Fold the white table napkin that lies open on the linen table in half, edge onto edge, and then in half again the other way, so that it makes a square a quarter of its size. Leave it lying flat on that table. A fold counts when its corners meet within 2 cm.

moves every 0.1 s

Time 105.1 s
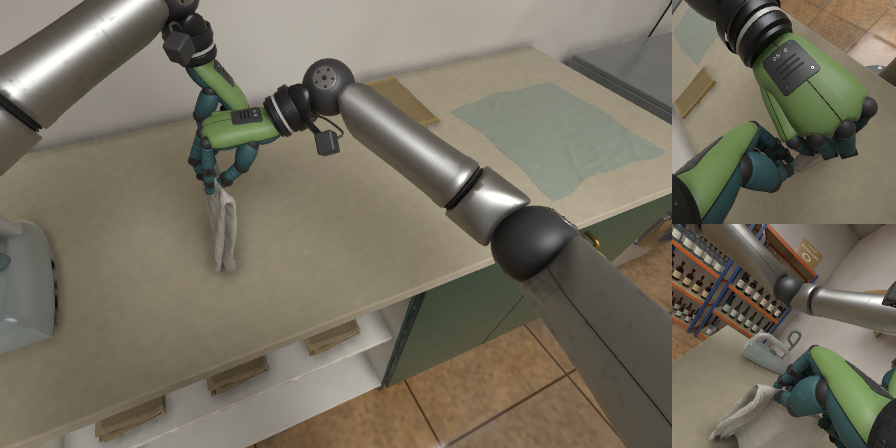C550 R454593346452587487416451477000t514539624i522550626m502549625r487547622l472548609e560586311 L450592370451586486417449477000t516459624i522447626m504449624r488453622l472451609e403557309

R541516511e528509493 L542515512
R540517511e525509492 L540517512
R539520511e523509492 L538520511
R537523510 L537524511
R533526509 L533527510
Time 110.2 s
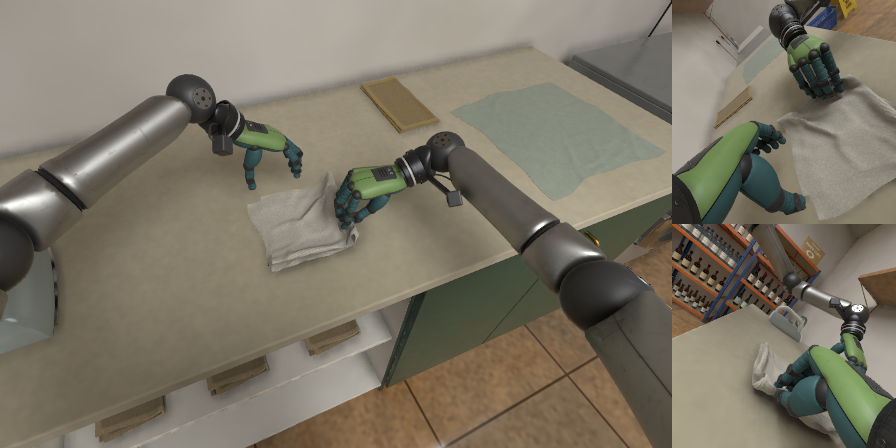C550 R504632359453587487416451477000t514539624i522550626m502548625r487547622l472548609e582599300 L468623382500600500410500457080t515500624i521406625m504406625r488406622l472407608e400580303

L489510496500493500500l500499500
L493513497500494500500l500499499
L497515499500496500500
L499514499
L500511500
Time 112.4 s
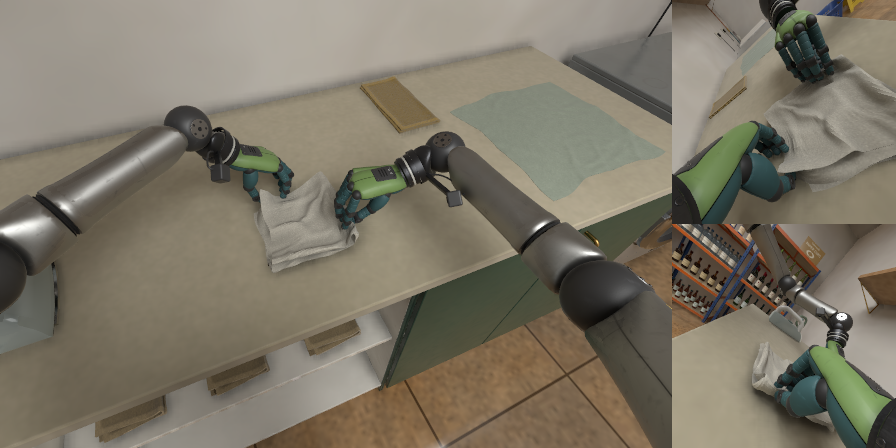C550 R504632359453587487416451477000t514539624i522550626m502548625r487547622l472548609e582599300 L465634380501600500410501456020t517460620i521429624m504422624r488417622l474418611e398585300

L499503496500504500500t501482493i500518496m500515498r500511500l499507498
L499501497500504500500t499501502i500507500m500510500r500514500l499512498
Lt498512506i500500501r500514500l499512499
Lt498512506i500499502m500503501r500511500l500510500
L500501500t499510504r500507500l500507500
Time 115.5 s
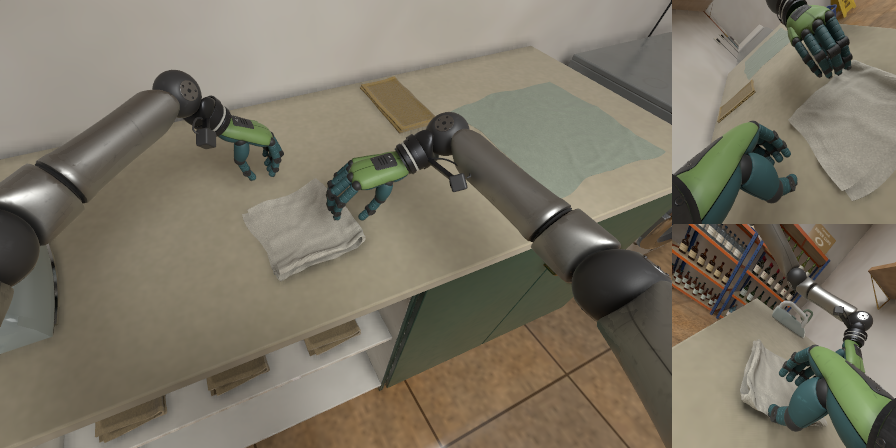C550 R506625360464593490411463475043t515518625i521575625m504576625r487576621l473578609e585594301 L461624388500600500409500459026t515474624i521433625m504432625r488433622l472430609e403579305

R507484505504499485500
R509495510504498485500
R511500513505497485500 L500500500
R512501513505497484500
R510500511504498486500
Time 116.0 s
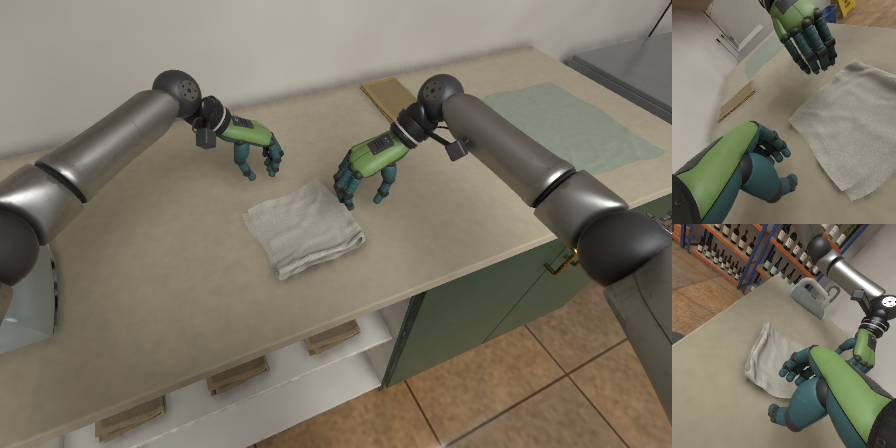C550 R513622366492600498405492469042t515518624i521575625m504576625r487576621l472578609e583584307 L461624388500600500409500459026t515474624i521433625m504432625r488433622l472430609e402579305

R507499509503499489500
R504500505502499494500
R501500501
hold
hold
R493503495e502500499
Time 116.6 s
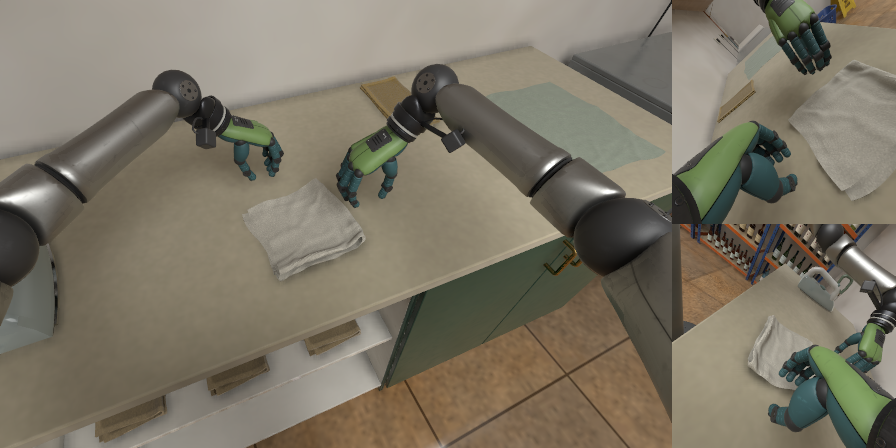C550 R514622368500600500405500468042t515518624i521575625m504576625r487576621l472578609e581580309 L461624388500600500409500459026t515474624i521433625m504432625r488433622l472430609e402579305

R487507489
R484512487
R484518486
R488520490
R494517494
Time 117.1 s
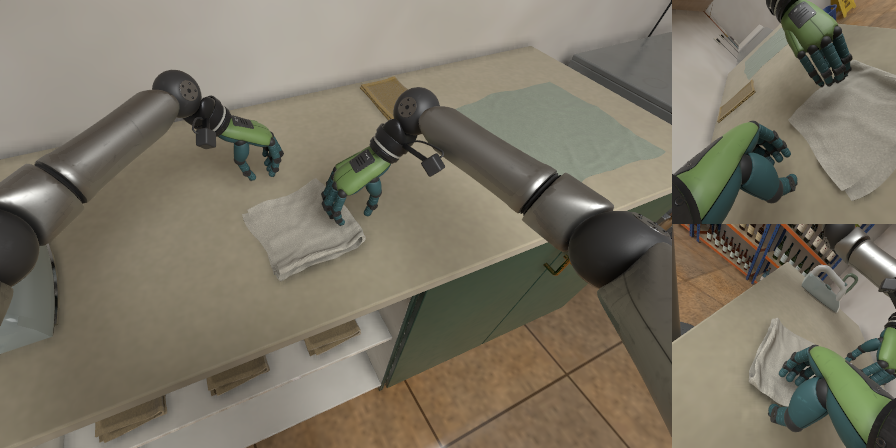C550 R507630362500600500405500468042t515518624i521575625m504576625r487576621l472578609e581585308 L461624388500600500409500459026t515474624i521433625m504432625r488433622l472430609e402579305

R498512497
R499507499
R500504500
R501502501
R503501501
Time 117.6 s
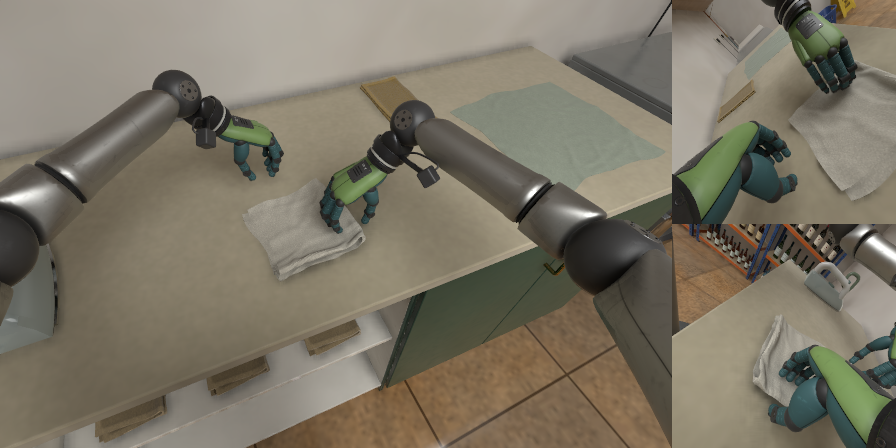C550 R507634361500600500405500468042t515518624i521575625m504576625r487576621l472578609e580587307 L461624388500600500409500459026t515474624i521433625m504432625r488433622l472430609e402579305

R504500501
R505500501
R506500502
R506500502
R506500501
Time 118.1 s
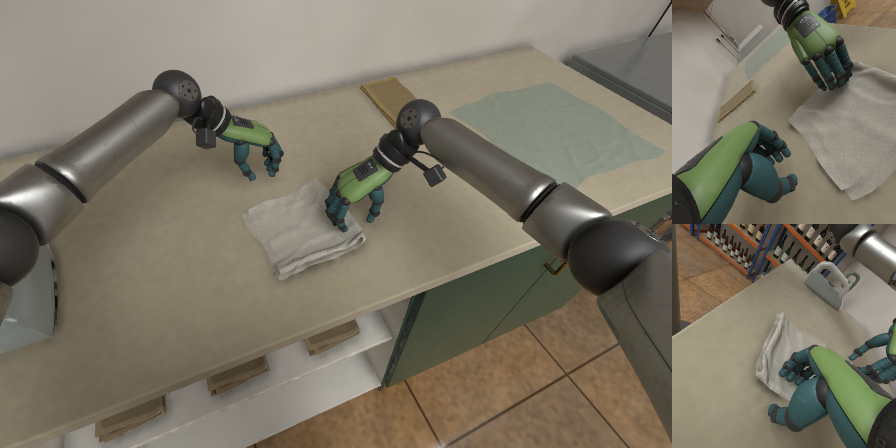C550 R509634362500600500405499468042t515518624i521575625m504576625r487576621l472578609e582587307 L461624388500600500409500459026t515474624i521433625m504432625r488433622l472430609e402579305

R505500501
R504500501
hold
hold
hold
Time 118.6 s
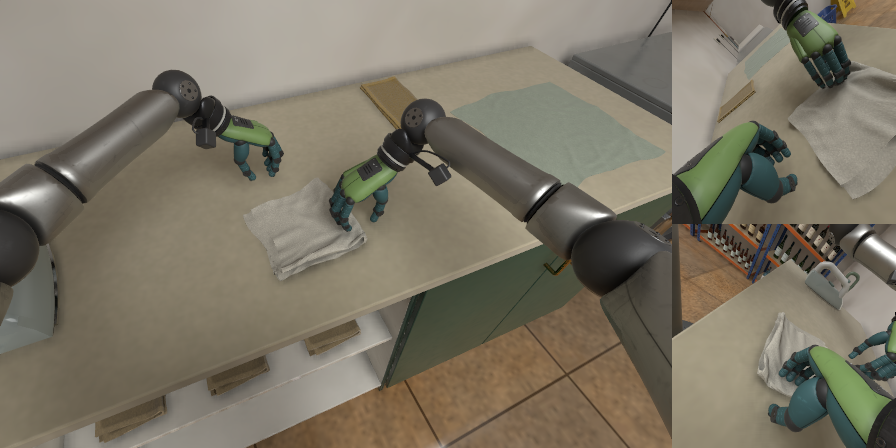C550 R511634362500600500405499468043t515518624i521575625m504576625r487576621l472578609e582587306 L461624388500600500409500459026t515474624i521433625m504432625r488433622l472430609e402579305

R500497500 L501500496501498500500t500505500i500494500m500495500r500494500l500495500
R500493500 L502500492502497501500t500511500i500489500m500489500r500489500l500489500
R500489498 L501500490502496501500t500516500i500484500m500485500r500488500l501486500
R502488496 L502501490502495501500t500518500i500483500m500483500r500486500l500483499
R506488493 L502501489502494501500t500518500i500483500m500483500r500484500l500484497
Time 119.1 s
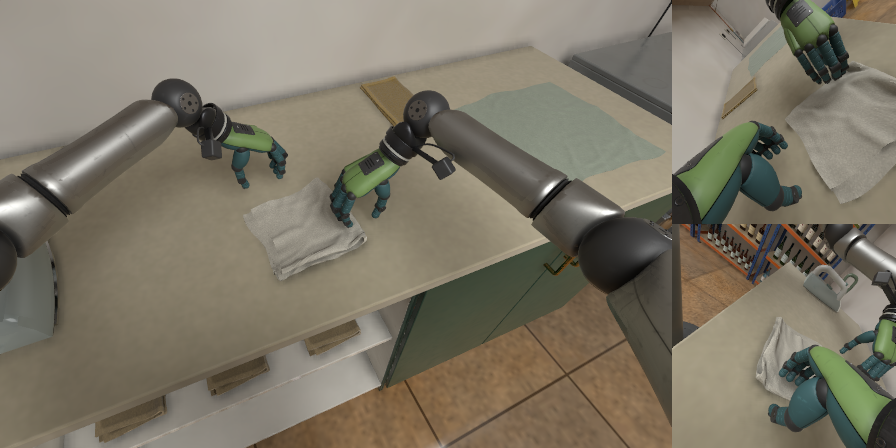C550 R512629361500600500405500468043t515518624i521575625m504576625r487576621l472578609e584585306 L462624384499600504412500453063t515492625i521414626m504414626r488416622l472411609e397579302

R508490490 L502501489502495501500t500514500i500487500m500487500r500484499l500489497
R509496490e515497495 L502501489502495501500l500494498
R508501491 L503502490502495501500
R506506494 L502502491502494502500
R502509498 L502502492503494501500
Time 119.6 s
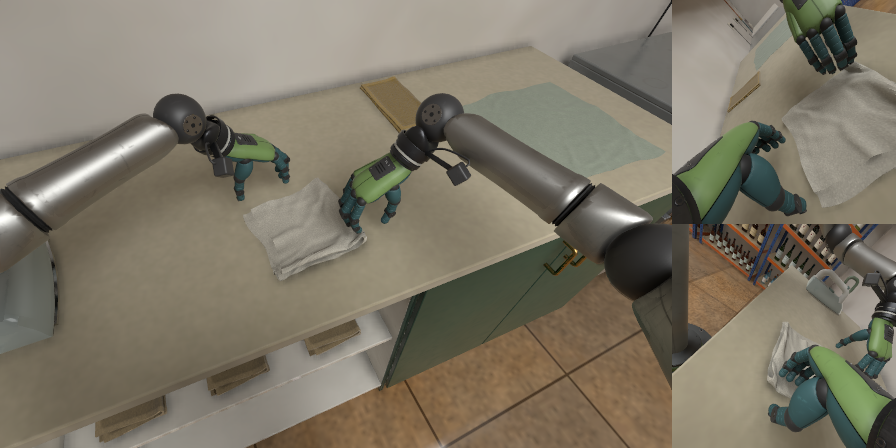C550 R516629357499600500405499468043t515518624i521575625m504576625r487576621l472578609e591585304 L463625379495600508417501444084t515503624i521404626m504404625r487403621l472404607e392580298

R500510500 L502503493503495501500
R500509500 L502503493502495501500
R501508500 L502502493502495501500
R500506500 L501504493502495501500
R499505500 L502507493501497501500
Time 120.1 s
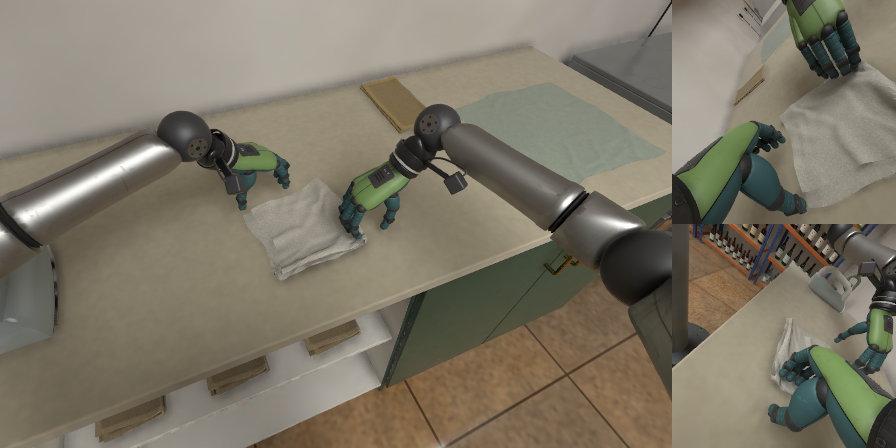C550 R515633357500600500405499468043t515518624i521575625m504576625r487576621l472578609e590587303 L464627375493599511423502436084t515503625i521404626m504404625r487403621l472404607e389581295

R500504500 L503510494501499501500
L502511495
L501509497e499500499
L500505499
L500501500
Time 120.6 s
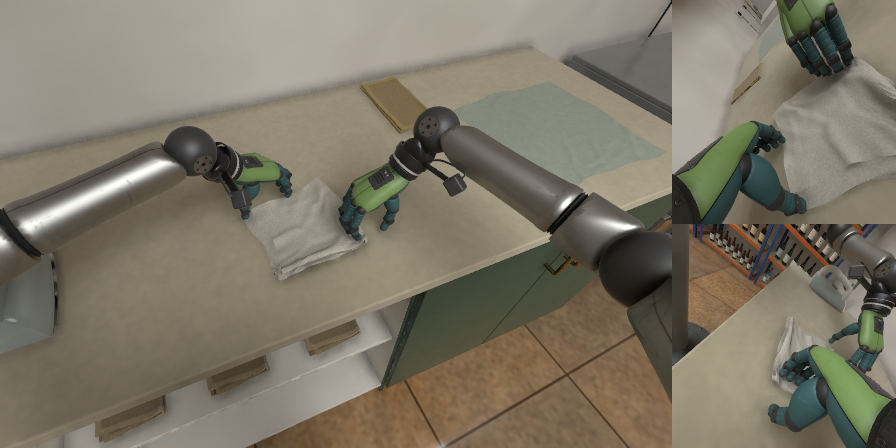C550 R516634357500600500405500468043t515518624i521575625m504576625r487576621l472578609e590587303 L465631373492599512423502436084t515503625i521404626m504404625r487403621l472404607e388582294

hold
hold
L500504501500499500500
L500507501
L500508500
L500505500
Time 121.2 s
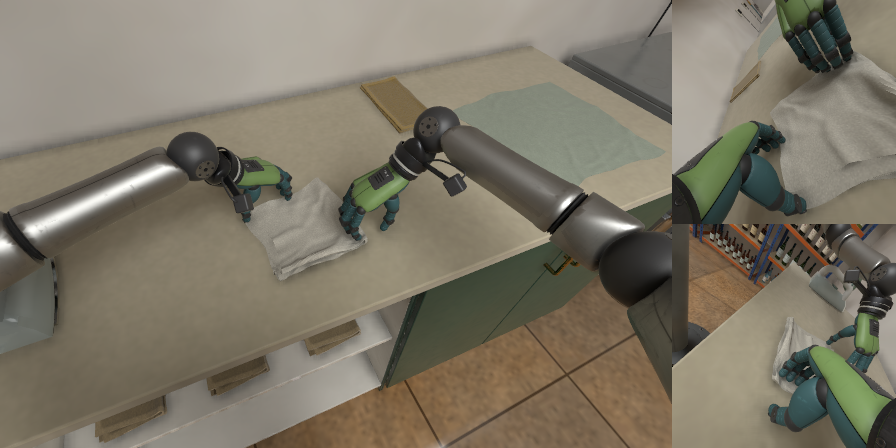C550 R516634357500600500405500468043t515518624i521575625m504576625r487576621l472578609e590587303 L464634373492599512424502435084t515503625i521404626m504404625r487403621l472404607e388583293

L500503500
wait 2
Li500507500
hold
L500501500i500508500
Li500507500
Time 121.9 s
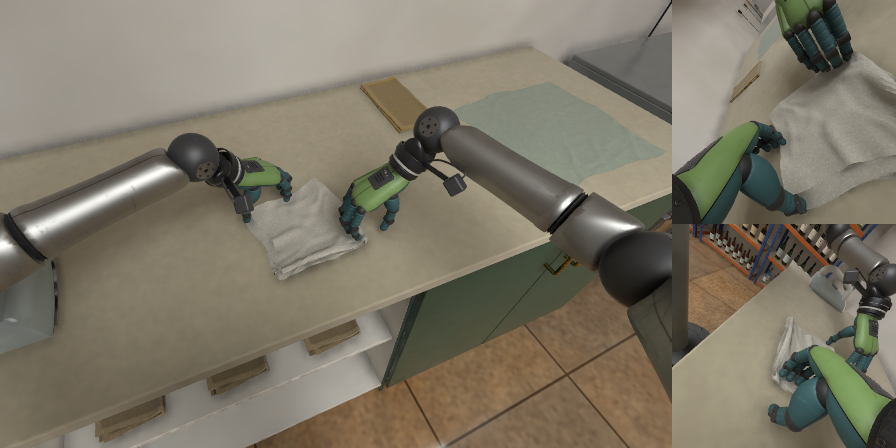C550 R516634357500600500405499468043t515518624i521575625m504576625r487576621l472578609e590587303 L465634373492599512424502435082t515503624i521408625m504404625r487403621l472404607e388583293

hold
hold
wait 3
L500501499500502500500
L501501498500503500500
L501501498499503500500
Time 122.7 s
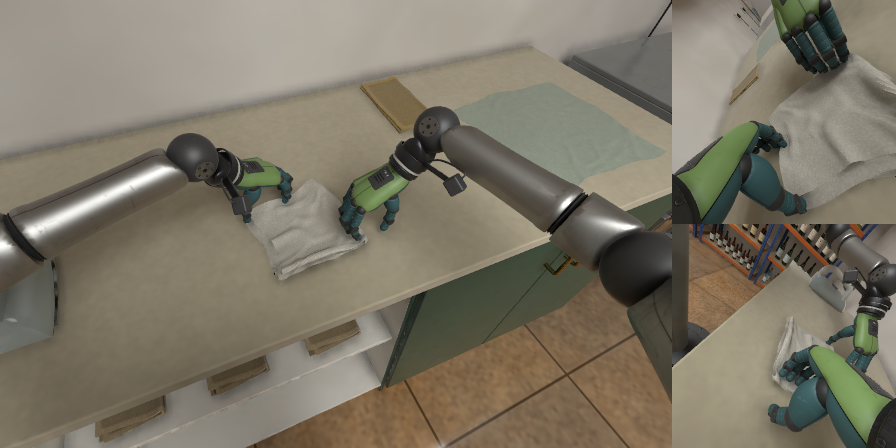C550 R516634357500600500405499468043t515518624i521575625m504576625r487576621l472578609e590587303 L465634373493599513422502437079t515503624i520413625m504404625r487403621l472404607e388583293

L501501499499503501500
L500501500500502501500
L500500500500501500500
L500496499
L500491500
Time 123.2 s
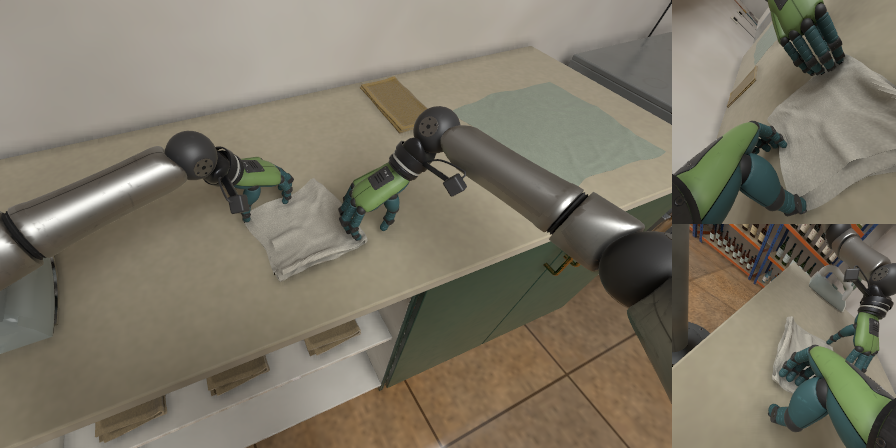C550 R516634357500600500405499468043t515518624i521575625m504576625r487576621l472578609e590587303 L465633372493599512421502439079t515503624i521414625m504404625r487403621l472404607e388583293

L500485500
L501482502499501500500
L503485514497507499500
L506489527495512498500
L508491534494515497500
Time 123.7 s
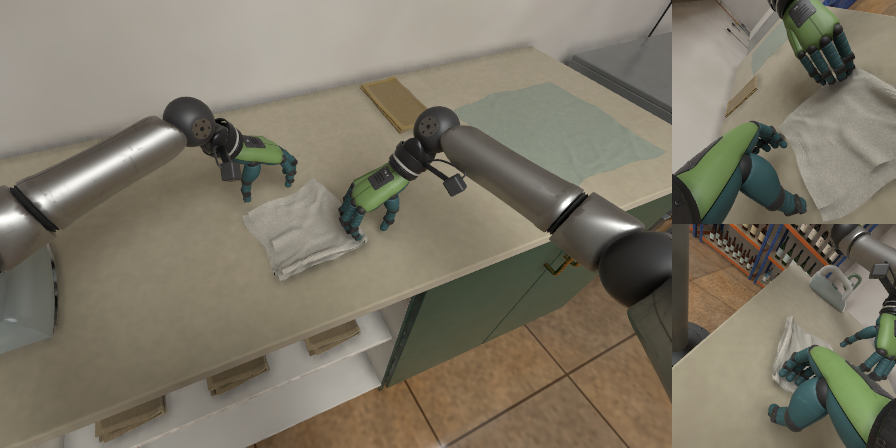C550 R516634357500600500405500468043t515518624i521575625m504576625r487576621l472578609e590587303 L467625380496600508413500450079t515503624i521414626m504404625r487403621l472404607e393580298

L508491534494516497500
L507492529495514498500
L505494522496511499500
L502497512498506499500
L500499504
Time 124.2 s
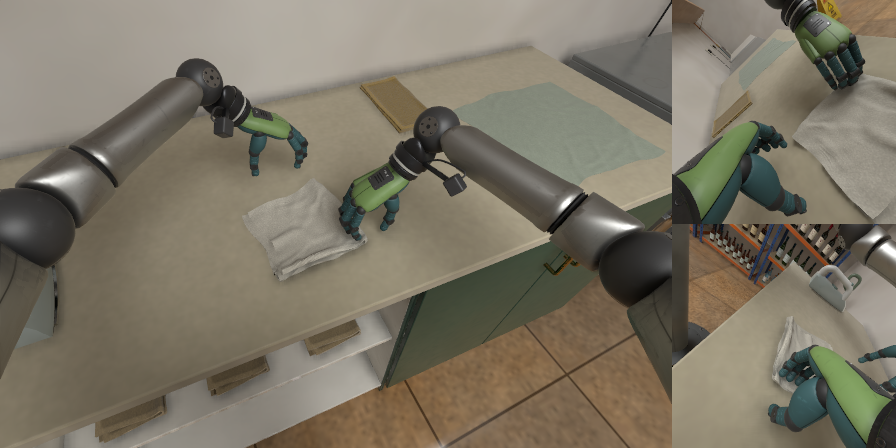C550 R516634357500600500405500468043t515518624i521575625m504576625r487576621l472578609e590587303 L470622391501600500405501468079t515503624i521414626m504404625r487403621l472404607e412576310

hold
hold
L510501491500496501500
L521501483499491502500
L526501478499488502500e486500494
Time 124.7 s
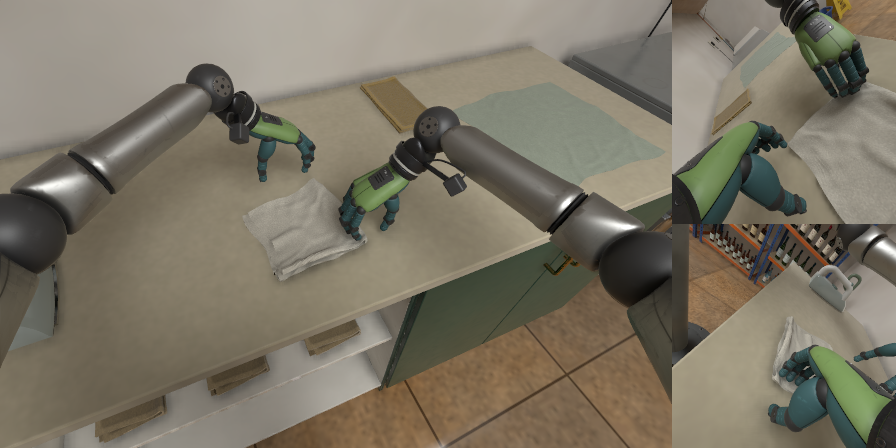C550 R516634357499600500405499468043t515518624i521575625m504576625r487576621l472578609e590587303 L476622387499600500409498460079t515503624i521414626m504404625r487403621l472404607e409577309

L526502476499486502500
L522509477499487502500
L516515483499491502500
L509518490499495501500
L502515497
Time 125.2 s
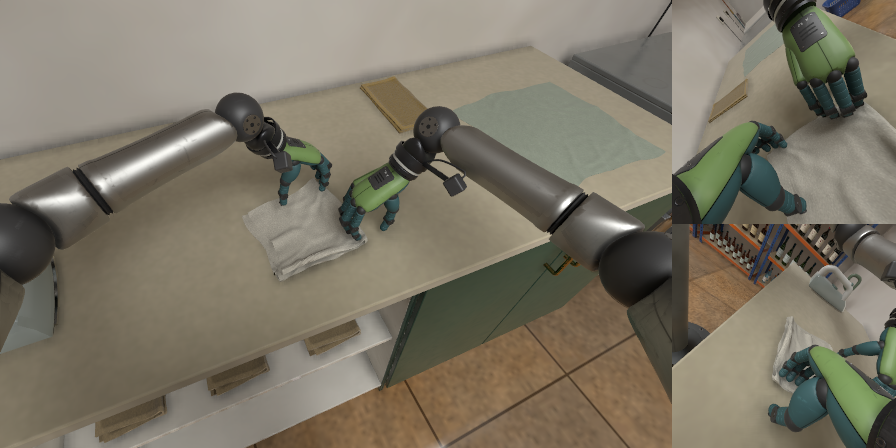C550 R516634357500600500405499468043t515518624i521575625m504576625r487576621l472578609e590587303 L484628377496600497417495445079t515503624i521414626m504404625r487403621l472404607e406579307

L500513499
L500510500
L500508500
L499505500
L500502500
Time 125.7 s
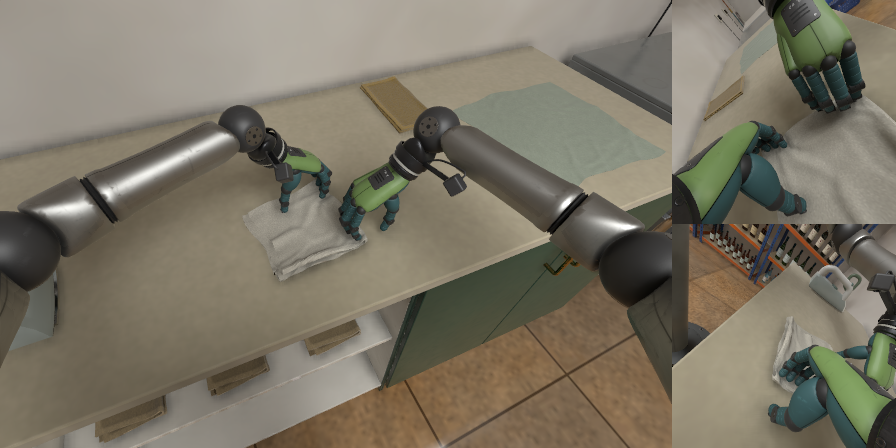C550 R516634357500600500405500468043t515518624i521575625m504576625r487576621l472578609e590587303 L484633377496600497417495445079t515503624i521415626m504404625r487403621l472404607e407581306

L500500500
L500495500
L500488501
L500483501
L500483500
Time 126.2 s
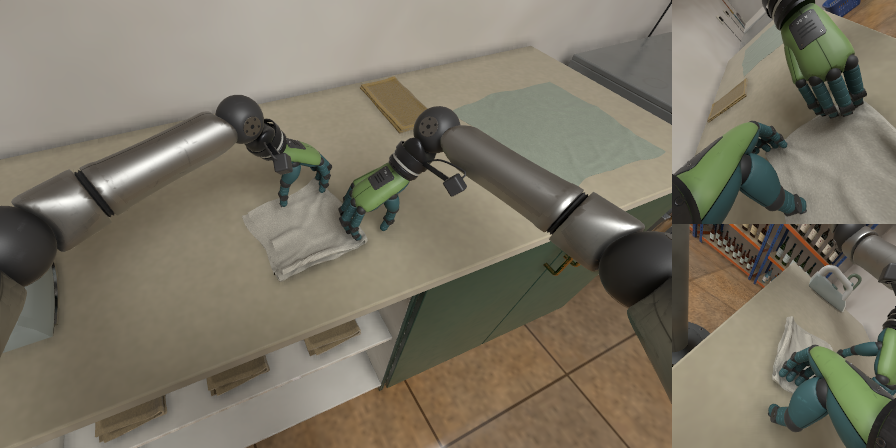C550 R516634357500600500405499468043t515518624i521575625m504576625r487576621l472578609e590587303 L484628377496600497417495445079t515503624i521415626m504404625r487403621l472404607e406580306

L500489500
hold
hold
L491500498501496501500t500498500i500502500m500503500r500504500l500503501
L482500495503492501500t500492500i500503500m500508500r500509500l500508503e480496491
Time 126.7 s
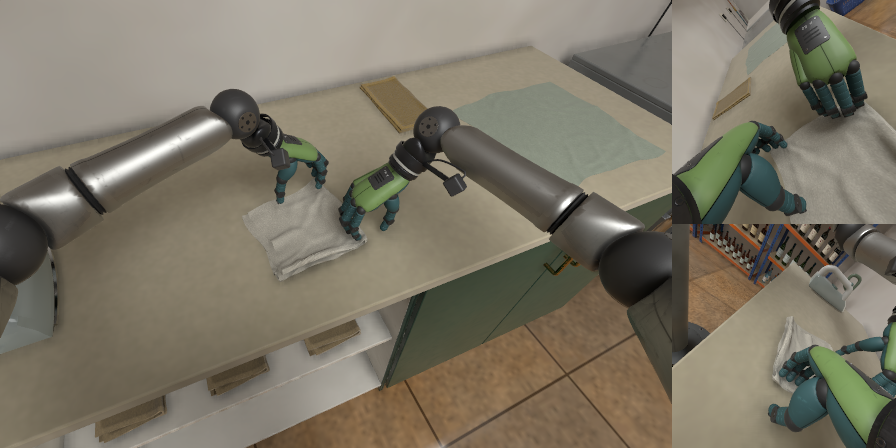C550 R516634357499600500405499468043t515518624i521575625m504576625r487576621l472578609e590587303 L482625377495600498419495441076t515502625i521416626m504406625r488405621l473407608e404578306

L477500494504489501500t500489500m500512500r500513500l500509502
L477500494504488502500t500489500m500511500r500506500l500505501
L478501493504488502500t500496500m500505500r500506500l500501499
L479501493504488501500t500497500m500502500l499498499
L481501493504488501500t500499500i500502500m500501500l499498498
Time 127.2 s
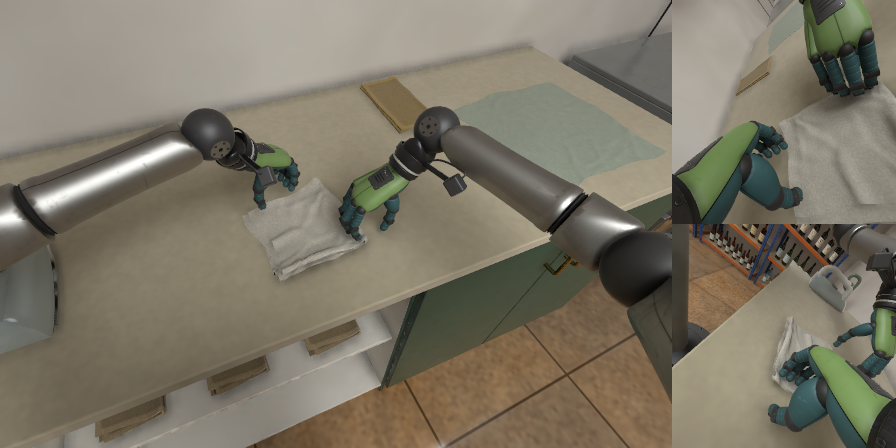C550 R516634357499600500405499468043t515518624i521575625m504576625r487576621l472578609e590587303 L469626374492600505435499424058t515491625i521417626m504417626r488417621l473418611e392577299

L483501494504489502500t500490499i500506499m500503499
L483503493504489502500t500500499i501500500m500501500l499497498
L483505493503490501500t500499500i500498500l500499499
L487509493502494501500t500503500
L491513495i500499500
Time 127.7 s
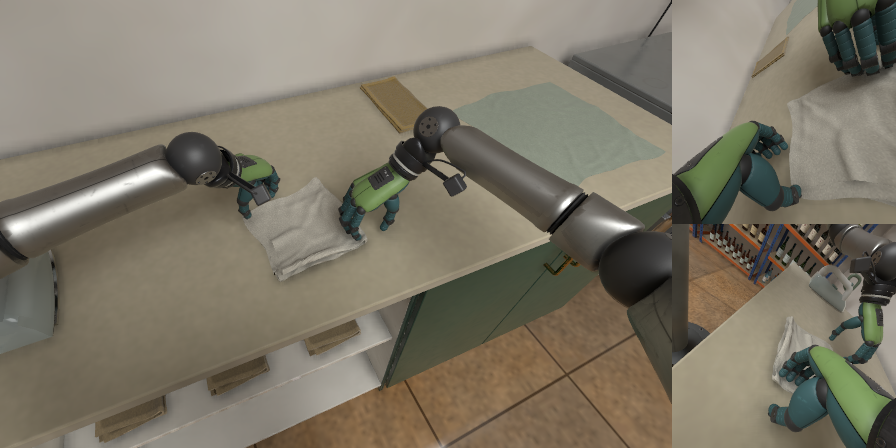C550 R516634357499600500405499468043t515518624i521575625m504576625r487576621l472578609e590587303 L461628370489599509448502415055t515488624i521418625m504418625r488418621l473416609e386579293

L495509497
hold
hold
hold
L501504501
L502509501501500499500
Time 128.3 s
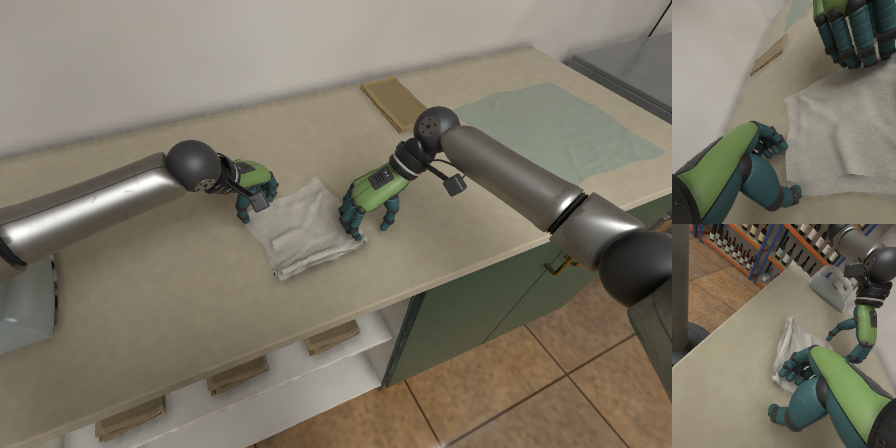C550 R516634357500600500405500468043t515518624i521575625m504576625r487576621l472578609e590587303 L460632370489599509448502415055t515489624i521418625m504418625r488418621l473416609e385580292

L502509500
L500506500
L499503500500502500500
L499501501500503500500
L499501501500502500500
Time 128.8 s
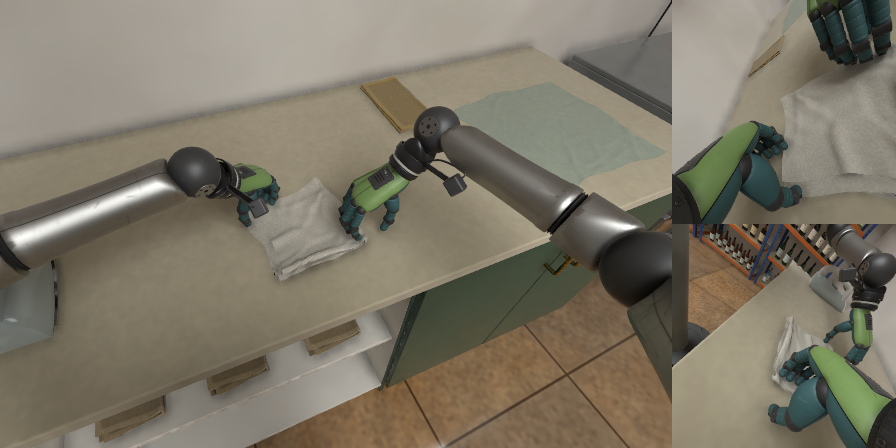C550 R516634357500600500405500468043t515518624i521575625m504576625r487576621l472578609e590587303 L461634370490599510446503416056t515489624i521418625m504418625r488418621l473416609e385582291

hold
hold
Lt502485500
Lt502484500
hold
hold
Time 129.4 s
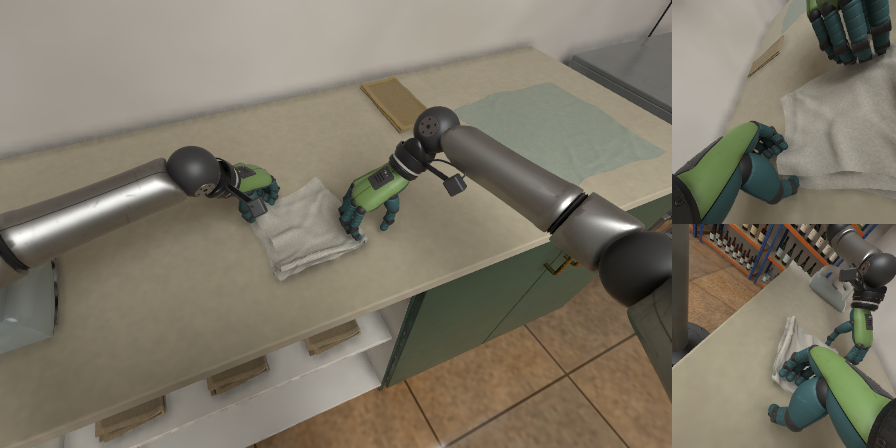C550 R516634357500600500405500468043t515518624i521575625m504576625r487576621l472578609e590587303 L460633370490599510445503416043t517476624i521418625m504418625r488418621l473416609e385581291

hold
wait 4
L500497500
L500492500e498493502
L501485500
L501481501500501500500t500499500
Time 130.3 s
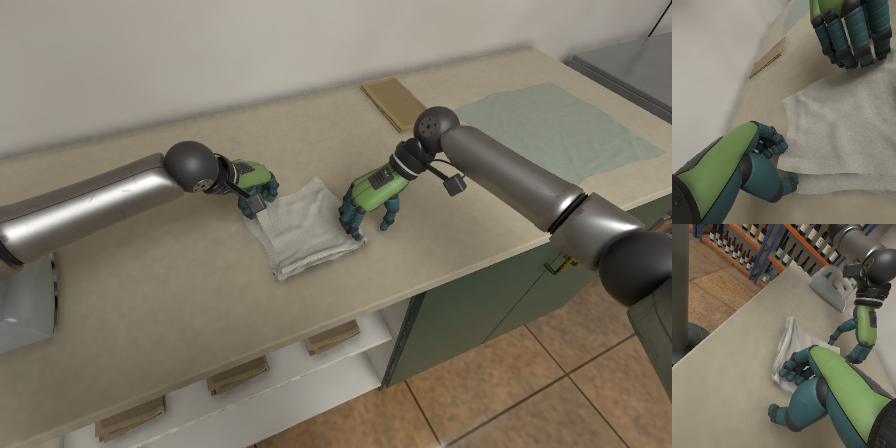C550 R516634357500600500405499468043t515518624i521575625m504576625r487576621l472578609e590587303 L460630370490599510445503416040t517473624i521418625m504418625r488418621l473416609e385579292

L500484506498506499500
L500488511497511498500
L501491513497514498500
L501490514497515498500
L500490515496515498500
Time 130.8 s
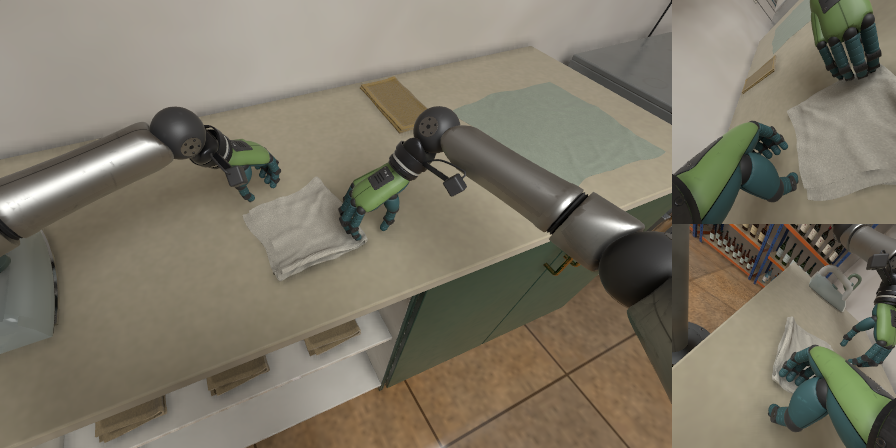C550 R516634357500600500405500468043t515518624i521575625m504576625r487576621l472578609e590587303 L461623375494600507430501429039t517472624i521418625m504418625r488418621l473416609e386575295

L500490515496515498500
L500491514496515498500
L501491513497515498500
L501492512498513498500
L500494509498510498500
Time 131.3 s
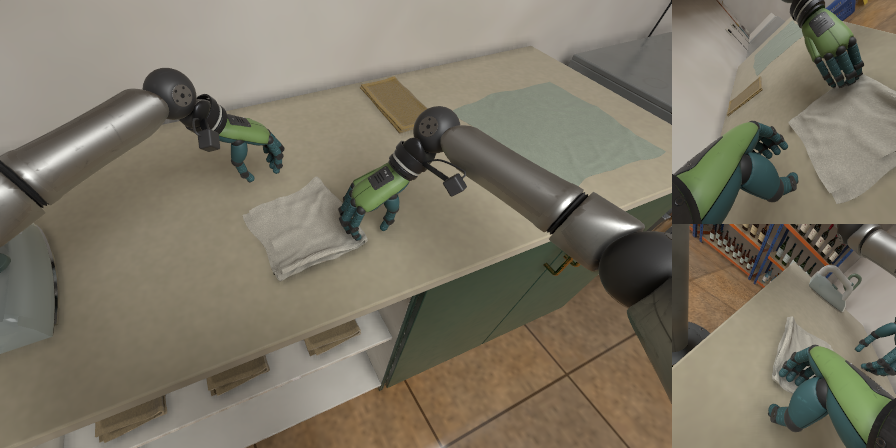C550 R516634357500600500405500468043t515518624i521575625m504576625r487576621l472578609e590587303 L461618383499600502413500451039t517472624i521418625m504418625r488418621l473416609e394574301

L500497505
L500499501500502500500
hold
hold
hold
hold
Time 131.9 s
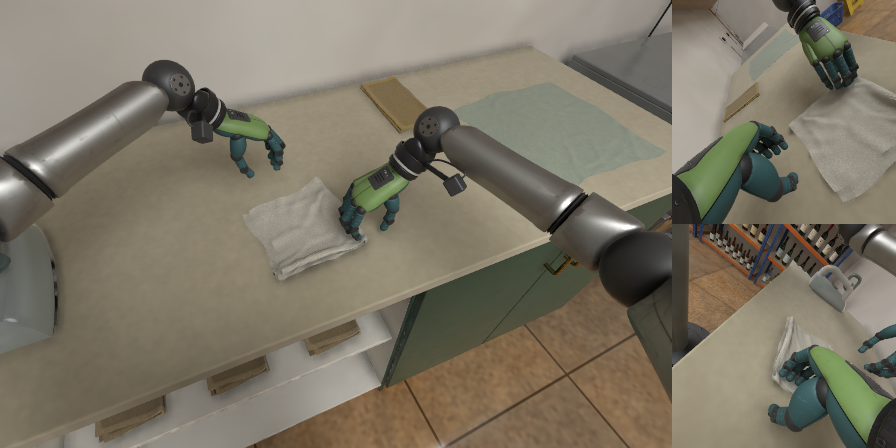C550 R516634357500600500405499468043t515518624i521575625m504576625r487576621l472578609e590587303 L462617384500600501410500456039t517472624i521418625m504418625r488418621l473416609e396574303

L495504488501501496500
L490509476503503493500
L488516472505505490500e470516471
L490522474505506489500e475518471
L494525482503504492500e486517479
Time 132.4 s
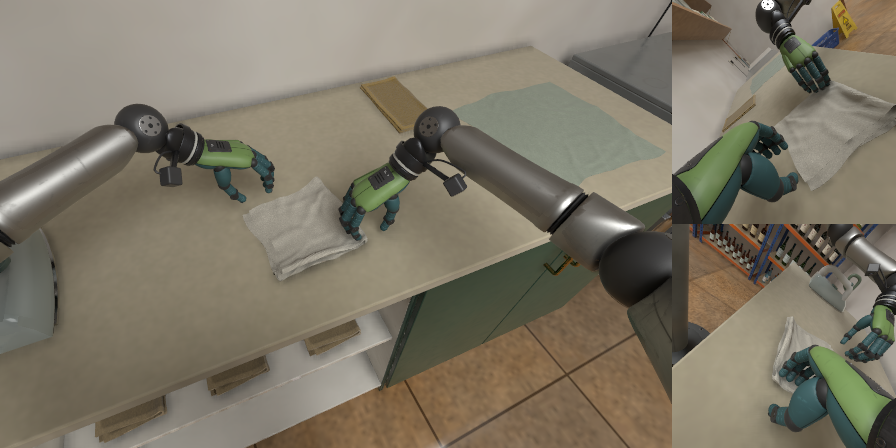C550 R516634357499600500405499468043t515518624i521575625m504576625r487576621l472578609e590587303 L458624373514599506409515462039t517472624i521418625m504418625r488418621l473416609e385580291

L497525490501502496500
L500519496
L500511499
L500506501
L500504501
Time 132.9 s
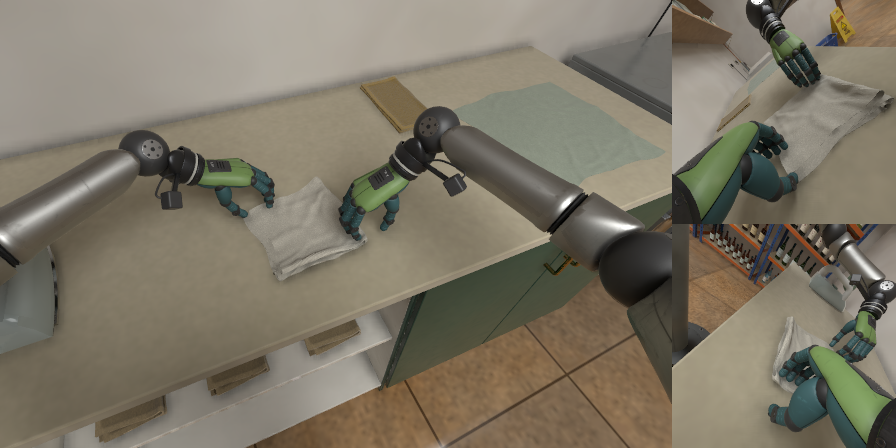C550 R516634357500600500405499468043t515518624i521575625m504576625r487576621l472578609e590587303 L457633371518598507409519464039t517472624i521418625m504418625r488418621l473416609e384585288

L502502501
L504501502t500497500
L506501504t501495500
L506501504t501494499
L503501502t501493499
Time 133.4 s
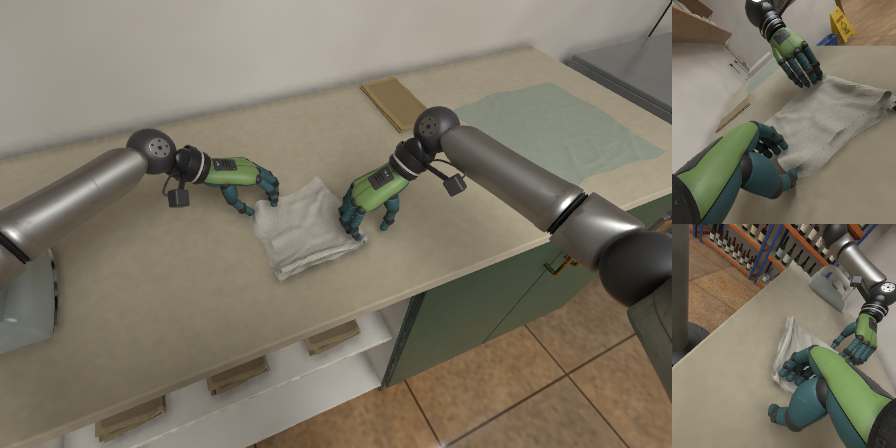C550 R516634357500600500405500468043t515518624i521575625m504576625r487576621l472578609e590587303 L459633372518598507409519464035t518468624i521418625m504418625r488418621l473416609e386585290

Lt501493499
hold
hold
hold
R500493500 L500494500t496518502i500507500m500506500r500506500l500506500
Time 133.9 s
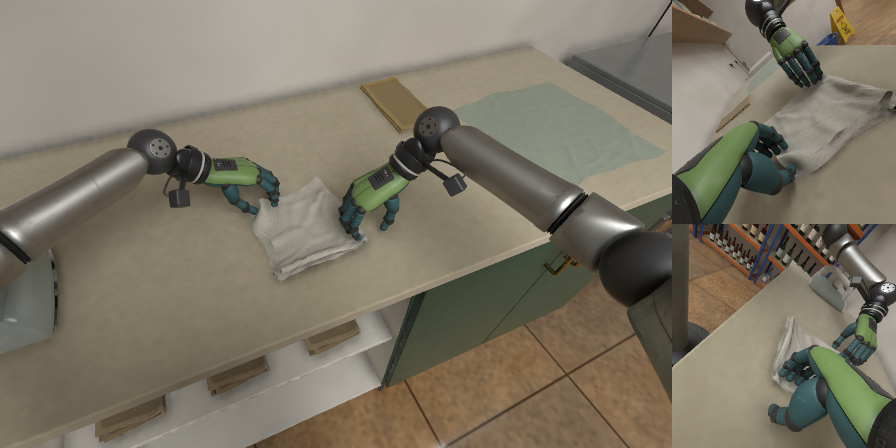C550 R516634357500600500405500468043t515518624i521575625m504576625r487576621l472578609e590587303 L459633372518598507409519464028t519461623i521418625m504418625r488418621l473416609e386586290

R500486500 L500488500t496526502i500501500m500501500r500501500l500501500
R500480500 L500483501t497529501i500494500m500494500r500494500l500494500
R498478499500501500500 L501482501500499500500t499523500i500486500m500486500r500486500l500490499
R487484491500506502500 L502488501500494501500t500519500i500484500m500484500r500485500l500489498
R475493483499510504500 L502495501499488502500r500489500l500493498
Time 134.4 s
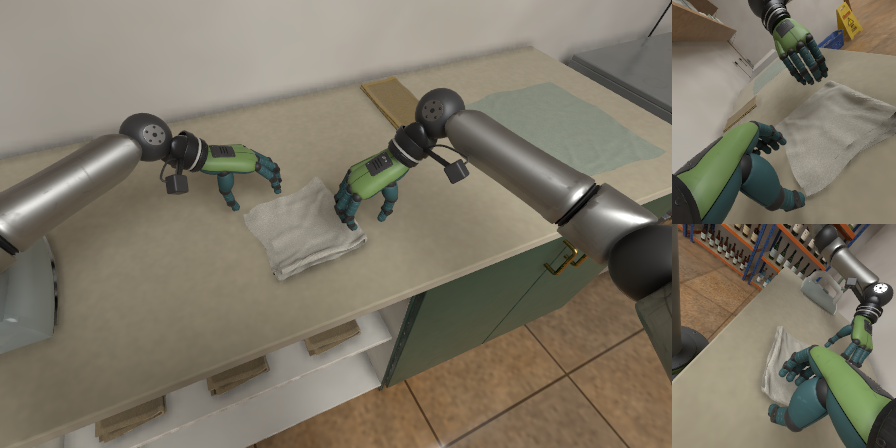C550 R512624354497600500404498474043t515518624i521575625m504576625r487576621l472578609e591585303 L460626372516598508411518458079t515500625i521406626m504406626r487406621l473407608e385582290

R469497480499513505500 L503499501498484502500
R467498480499514505500e504508494 L504500502498483502500l500497499e495490500
R466499480499514505500e502507495 L504499502499484502500
R465500481499515505500 L503499501499484502500
R465500482500515505500 L503500501498483502500
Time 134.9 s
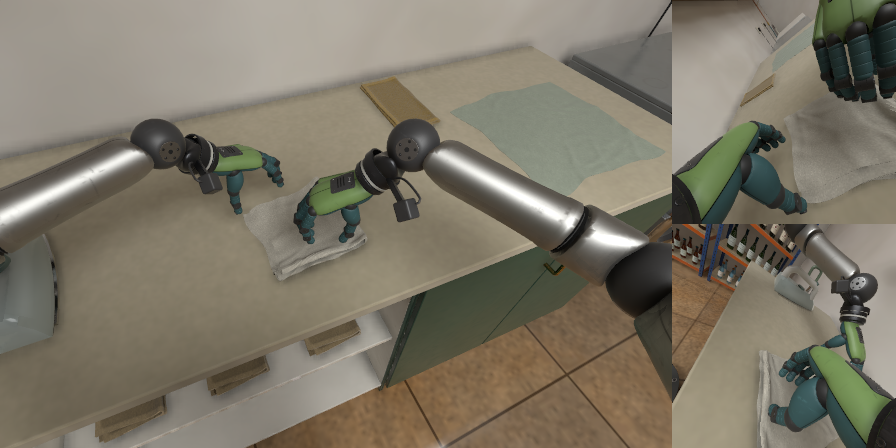C550 R492623343488599500401488501043t515518624i521575625m504576625r487576621l472578609e592590300 L461625373509599508428513432085t515503625i521403625m504403626r487402621l472403606e382578290

R467501483500514506500 L503500501498483502500
R470502485500514506500 L503499501498483502500
R472504487501514506500 L502500500498483502500
R475505489502514506500 L501503499499484502500
R475507489501514506500 L500507498499484501500
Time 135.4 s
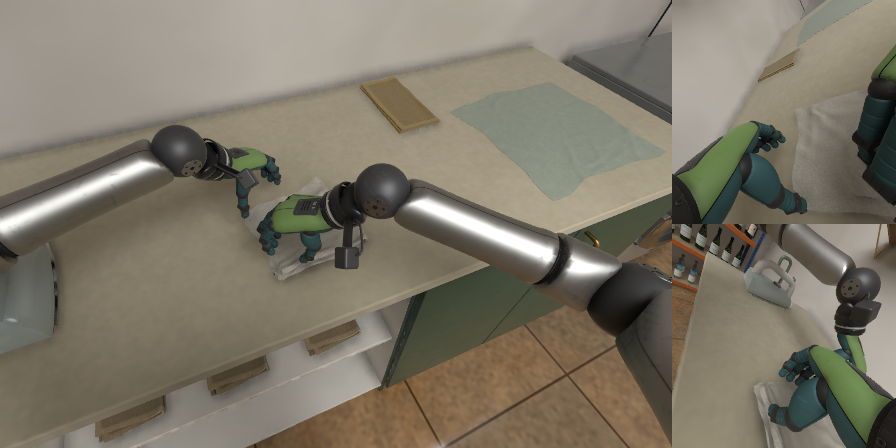C550 R476625336478597507406477526043t515518624i521575625m504576625r487576621l472578609e588597298 L462626373503600507452508412085t515503625i521403625m504403626r487402621l472403606e384579291

R479506491501511505500 L500508498499487500500
R485504494501508503500 L499509497499490500500
R493502497501504502500
hold
hold
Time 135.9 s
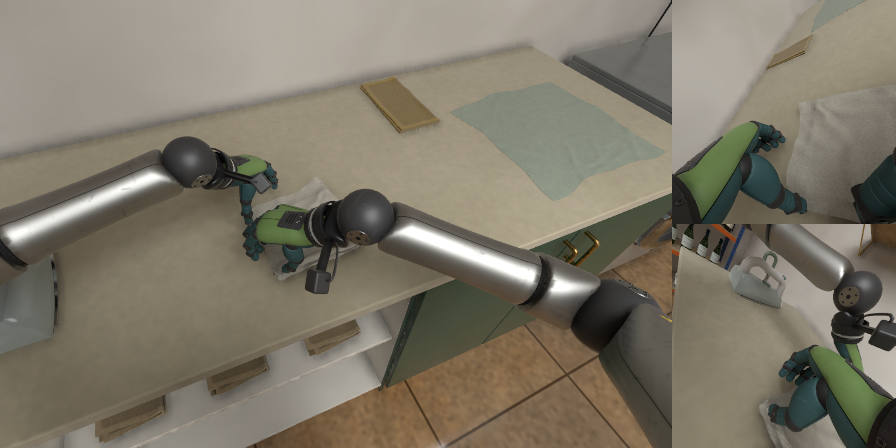C550 R471626334474596510411472535043t515518624i521575625m504576625r487576621l472578609e585603296 L462629372503600507463507407085t515503625i521403625m504403626r487402621l472403606e385581291

hold
Ri500501500
Rt515505501i501511500m500504501r500501500
Rt541527493i502532496m500517503r500513502l499504500
Rt552549477i504553483m500551495r498537498l495515497
Rt536564461i504550477m500567479r496555486l492526491
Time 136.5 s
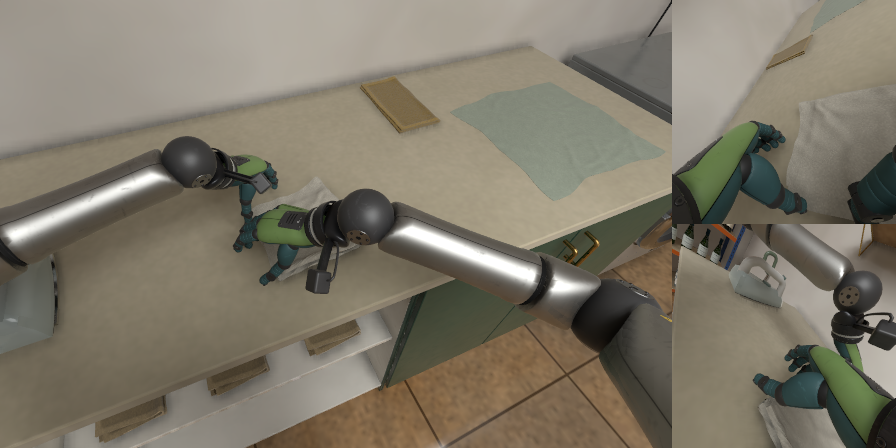C550 R471626334474596510410472535047t555541619i523608621m504598629r487592623l471583609e585603296 L462629372503600507463507407085t515503625i521403625m504403626r487402621l472403606e385581291

Rt501563455m500554476r496551477l490534482
Rt487541470r498527483
Rt490515489i501507493m500504496r499510491l497514489
Rt500498502i497494506m500494505r500503497l499507493
Rt498485511i491464523m499452520r500479513l500496503
